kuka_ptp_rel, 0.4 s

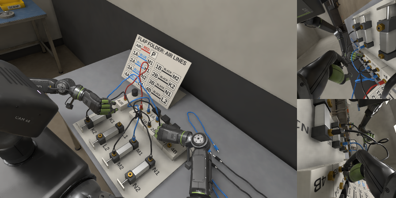R joints 39 40 -40 87 114 -71 -118, 482 -102 69, 40 58 -71, -61 75 27, 2, tips 10 34 123, 17 59 125, 6 44 69, -10 41 61, -21 40 55. L joints 35 72 -47 135 -77 23 69, 395 103 189, 81 -47 -34, 50 86 1, 11, tips 15 -28 124, 15 -66 125, 6 -43 74, -10 -40 66, -21 -39 60. Torso joints 419. Base. Camera 15 -342 826, 58 40 -71, 61 -79 6

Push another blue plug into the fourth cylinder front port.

R: PTP_REL {A1 -1.39, A2 2.94, A3 1.70, A4 2.58, A5 1.49, A6 -0.79, A7 0.25}
R: GRIP(14.4)
R: SET_thumb({thumb_x 1.0, thumb_y -3.1, thumb_z 0.3})
R: SET_index({index_x -1.1, index_y 3.5, index_z 0.4})
R: SET_middle({middle_x 0.1, middle_y 0.0, middle_z 2.4})
R: SET_ring({ring_x 0.1, ring_y 0.1, ring_z 1.0})
R: SET_little({little_x 0.0, little_y 0.1, little_z 1.5})
L: PTP_REL {A1 -0.03, A2 0.07, A3 0.01, A4 0.09, A5 -0.03, A6 -0.06, A7 0.03}
L: GRIP(11.4)
